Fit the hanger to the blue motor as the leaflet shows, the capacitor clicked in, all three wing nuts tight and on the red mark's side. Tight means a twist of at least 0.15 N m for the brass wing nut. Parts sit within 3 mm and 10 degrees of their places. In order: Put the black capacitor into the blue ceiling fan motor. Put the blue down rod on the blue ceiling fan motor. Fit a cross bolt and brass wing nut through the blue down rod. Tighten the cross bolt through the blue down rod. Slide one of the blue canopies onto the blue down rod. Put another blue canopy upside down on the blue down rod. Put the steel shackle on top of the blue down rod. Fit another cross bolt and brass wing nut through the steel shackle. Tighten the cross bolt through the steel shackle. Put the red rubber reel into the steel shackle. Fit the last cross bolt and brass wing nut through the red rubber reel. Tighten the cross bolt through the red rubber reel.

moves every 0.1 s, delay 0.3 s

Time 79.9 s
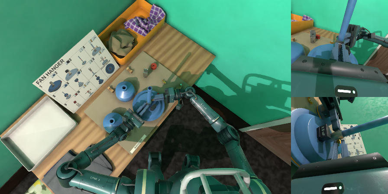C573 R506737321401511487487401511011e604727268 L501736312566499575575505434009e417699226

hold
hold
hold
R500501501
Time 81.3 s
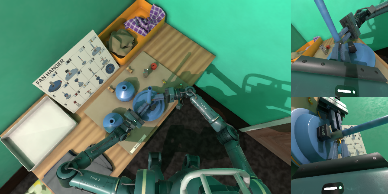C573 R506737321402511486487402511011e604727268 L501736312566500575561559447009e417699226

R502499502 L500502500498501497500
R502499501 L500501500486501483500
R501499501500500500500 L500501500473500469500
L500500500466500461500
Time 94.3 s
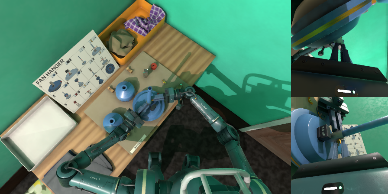C573 R506737321402512487487402511011e604727268 L501736312566499575445432548009e417698226

L499499501536500541500
L500499500536500541500
L500499500536499541500
L500499500536499541500
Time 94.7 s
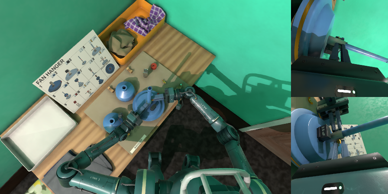C573 R506737321402512487487402511011e604727268 L501736312566499575495400503009e417698226

L500499500536500541500
L500499500537500541500
L500499500536500540500
L500499500536500540500e500498502
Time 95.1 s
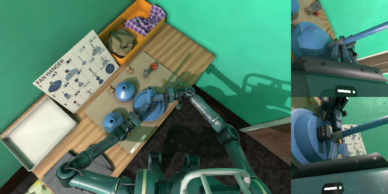C573 R506737321402511487487401511011e604727268 L501736312566500575550426456009e417699226

L500499500537500541500
L500499500537500541500
L500499500536499541500
L500499500528499532500
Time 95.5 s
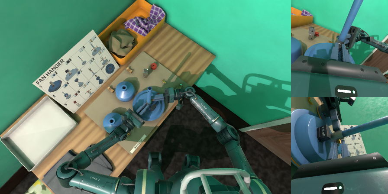C573 R506737321402511487487401511011e604727268 L501736312566500575575494434009e417698226

L500499500515500516500
hold
hold
hold
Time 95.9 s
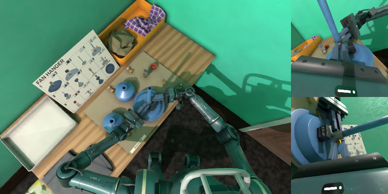C573 R506737321402511486487402512011e604727268 L501736312566500575561557446009e417698226

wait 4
L500499499500500500514
L500499499500500500509
L500500500
hold
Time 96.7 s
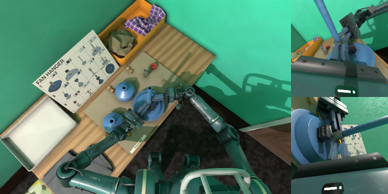C573 R506737321402511486487402512011e604727268 L501736312566500575561559447009e417698226

L500500500493500491500
L500500500479500475500
L500501500468500464500
L500501500464500459500
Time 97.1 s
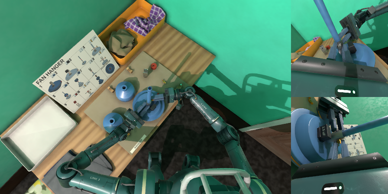C573 R506737321402512487487402511011e604727268 L501735312566500575561559447018e417698226

L500500500465500459500
L500500500465501459500
L500500500464501459500
L500500500464501459500
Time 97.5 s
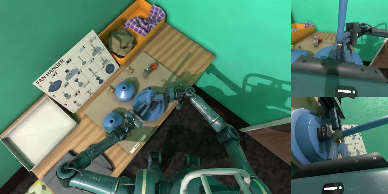C573 R506737321402512487487402511011e604727268 L501736312566499575575504434018e417698226

L500500499464500459500
L500500500464500459500
L500500500465500459500
L500500500465500458500
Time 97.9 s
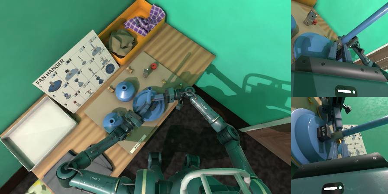C573 R506737321402512487487402511011e604727268 L501735312566499575555432451018e417698226

L500500500464501459500
L500500500464501459500
L500500500465500459500e499497502
L500500500464500459500
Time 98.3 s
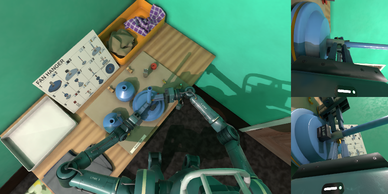C573 R506737321402512487487402511011e604727268 L501736312566499575502400497018e417699226

L500499501472500468500
L500500500486500483500
hold
L500500500500500500500
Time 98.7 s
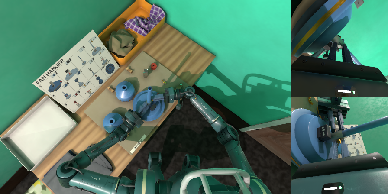C573 R506737321402512486487402511011e604727268 L501735312566499575449427545018e417698226

L500500500500500501482
hold
hold
hold
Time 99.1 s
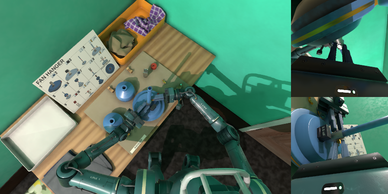C573 R506737321402512487487402511011e604727268 L501736312566499575439441553018e417698227

L499500500508500509500
L499500500522500524500
L499500500532500536500
L500500500535499540500
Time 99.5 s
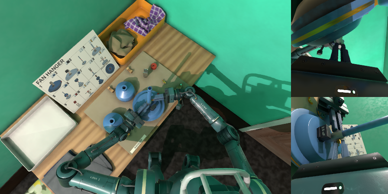C573 R506737321402512487487402511011e604727268 L501736312566500575439441553009e417698226

L500499500536499540500
L499499501536499541500
L499499501536499541500
L499499500536499541500
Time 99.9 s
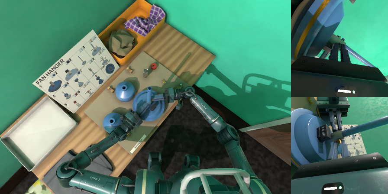C573 R506737321402512487487401511011e604727268 L501736312567499575467410528009e417698226

L500499500537500541500
L500499500536500540500
L500498500536500540500
L500498500536499540500
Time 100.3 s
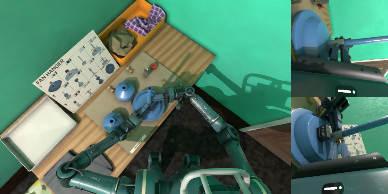C573 R506737321402511487487401511011e604727268 L501736312566500575525406478009e417698226

L500498500537499541500
L500498500537500540500
L500498500536500540500
L500498500536500541500
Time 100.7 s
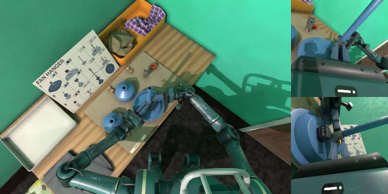C573 R506737321402511487487401511011e604727268 L501736312566500575570466438009e417699226

L500498499528500532500e500496502
L500498499516500516500
hold
hold
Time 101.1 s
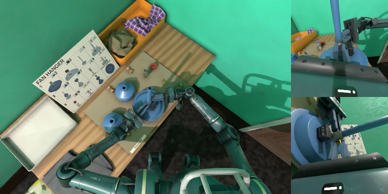C573 R506737321402511487487402512011e604727268 L501736312566500575568542440009e417699226

L501498499500500499515
L501498499500500499509
L500501500500500500500
hold
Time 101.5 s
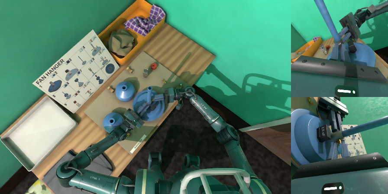C573 R506737321402511486487402512011e604727268 L501736312566500575560559447009e417698226

L500502500498500497500
L500501500485500484500
L500501500472500469500
L500500500466500460500
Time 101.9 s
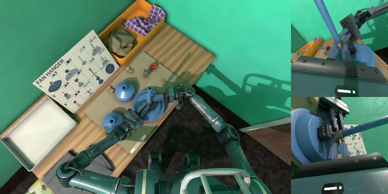C573 R506737321402512487487402511011e604727268 L501735312566499575561559447018e417698226

L500500500464500459500
L500500500464501459500
L500500500464501459500
L500500499464500459500
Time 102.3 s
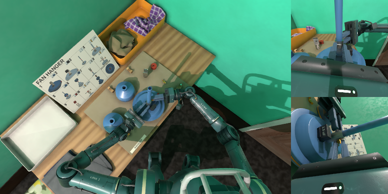C573 R506737321402512487487402511011e604727268 L501736312566499575574514435018e417698226

L500500500464500459500
L500500500465500459500
L500500500465500459500
L500500500464501458500
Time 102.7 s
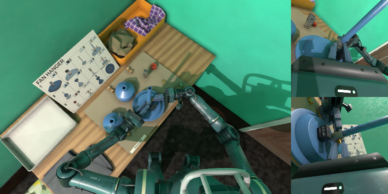C573 R506737321402512487487402511011e604727268 L501736312566499575563447443018e417698226

L500500500464501458500
L500500500465500459500
L500500500465500460500
L500500500464501459500
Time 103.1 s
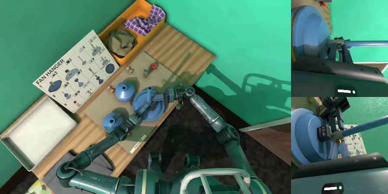C573 R506737321402512487487402511011e604727268 L501736312566499575509401491018e417698226

L500500500467501462500
L500500500478500475500
hold
hold
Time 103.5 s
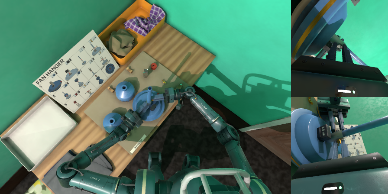C573 R506737321402512487487402511011e604727268 L501735312566499575454420540018e417698226

L500500500500500500482
hold
hold
hold
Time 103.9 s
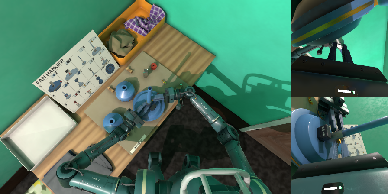C573 R506737321402512487487402511011e604727268 L501735312566499575439441553018e417698226

L499500500503500503500
L499500500515500517500
R500500500 L500500500528499531500
L500500500534499539500
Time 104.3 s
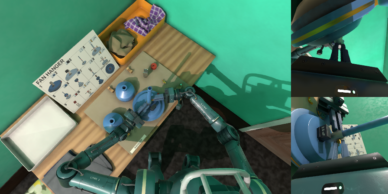C573 R506737321402512487487402511011e604727268 L501736312566499575439441553009e417698226

L500499500536499541500
L499499500536500541500
L499499501536500541500
L500499501536499540500e499497502
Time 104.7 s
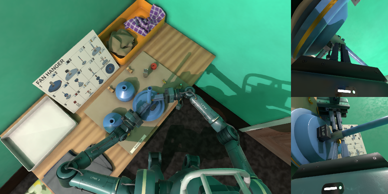C573 R506737321402512487487402511011e604727268 L501736312566499575467410528009e417699226

L500499500536499540500
L500499500537500541500
L500498500537500541500
L500498500536500541500
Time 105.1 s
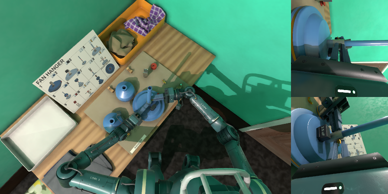C573 R506737321402512487487401511011e604727268 L501736312567500575518403484009e417698226

L500498500536499540500
L500498500537500541500
L500498500537500541500
L501498499537500540500
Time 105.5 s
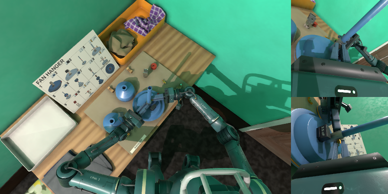C573 R506737321402511487487402511011e604727268 L501736312566500575564448443009e417698226

L501498499534500537500
L501498499522500524500
L501498499509500510500
hold
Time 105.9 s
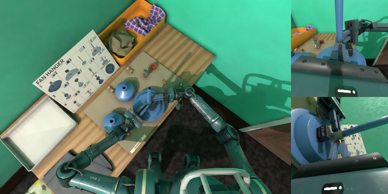C573 R506737321402511486487402512011e604727268 L501736312566500575571533437009e417698226

hold
L500498499501500499515
L500498499501500499509
hold
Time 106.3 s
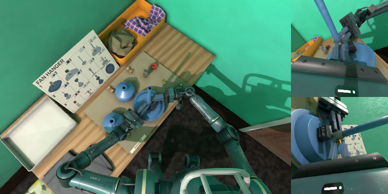C573 R506737321402511486487402512011e604727268 L501736312566500575560559446009e417698226

L500502500
L500502500497500497500
L500501500485500484500
L500501500473501469500
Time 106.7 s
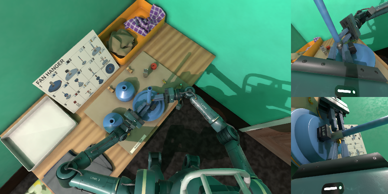C573 R506737321402512487487402511011e604727268 L501735312566499575561559447018e417698226

L500500500466501461500
L500500500465500459500
L500500500464500459500
L500500500464500458500
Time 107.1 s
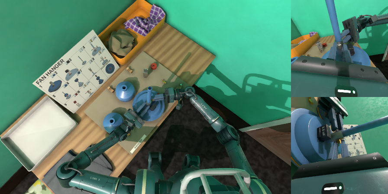C573 R506737321402512487487402511011e604727268 L501735312566499575571532437018e417698226

L500500500464501459500
L500500500464501459500
L500500500464500459500
L500500500464500459500
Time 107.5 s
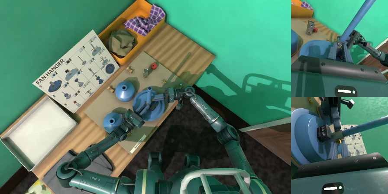C573 R506737321402512486487402511011e604727268 L501736312566499575567456440018e417699226

L500500500465500458500e500497504
L500500500464500458500
L500499501465501459500
R500500499 L500501500464501459500
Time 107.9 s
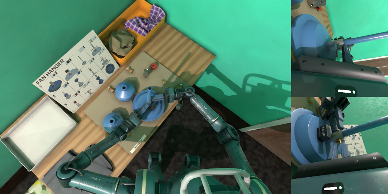C573 R506737321402512486487402511011e604727268 L501735312566500575524406478018e417699226

L500500500465500460500
L500500500467500462500
L500500500478500475500
hold
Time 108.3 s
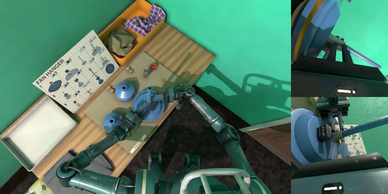C573 R506737321402512487487402511011e604727268 L501736312566499575467410529018e417698227

R500500500
L500500500500500500482
hold
hold
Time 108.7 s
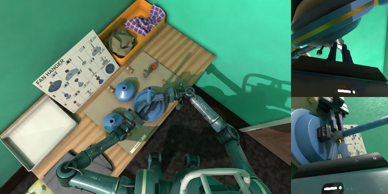C573 R506737321402512487487402511011e604727268 L501736312566499575439441553018e417698227

hold
L499500500503500503500
L499500500515500516500
L500500500528500531500
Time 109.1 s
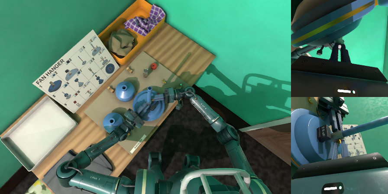C573 R506737321402512487487402511011e604727268 L501736312566499575439441553009e417698227

L500499500534499539500
L500499500536499541500
L499499500536499541500
L499499501536500541500
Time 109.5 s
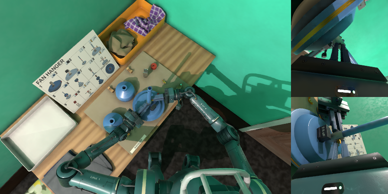C573 R506737321402512487487402511011e604727268 L501736312567499575455420539009e417698227

L499499501536500541500
L500499500536499540500
L500499500537499540500
L500498500536500540500
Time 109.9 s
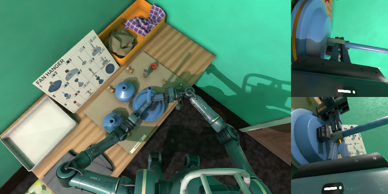C573 R506737321402512487487401511011e604727268 L501736312566500575503400497009e417698226

L500498500536500541500
L500498500537499541500
L500498500537500541500
L500498500536500540500
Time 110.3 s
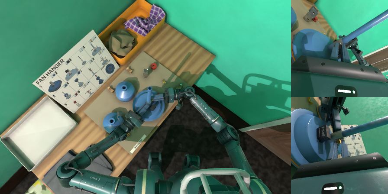C573 R506737321402511487487401511011e604727268 L501736312566500575559440447009e417698226

L500498499536500540500
L501498499535500538500
L501498499523500524500
L501498499510500509500
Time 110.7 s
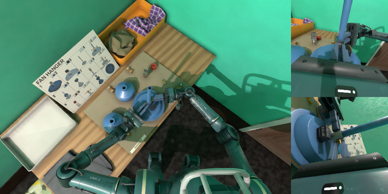C573 R506737321402511487487402512011e604727268 L501736312566500575574514434009e417699226

L500498499502500501500
hold
L500498499500500499515
L500498499501500499509
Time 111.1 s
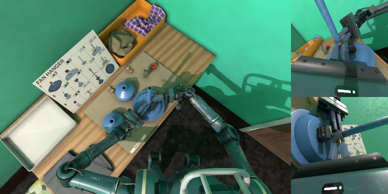C573 R506737321402511486487402512011e604727268 L501736312566500575561559447009e417699226

L500501500500500500500
L500503500
L500501500497500497500
L500501500486500483500
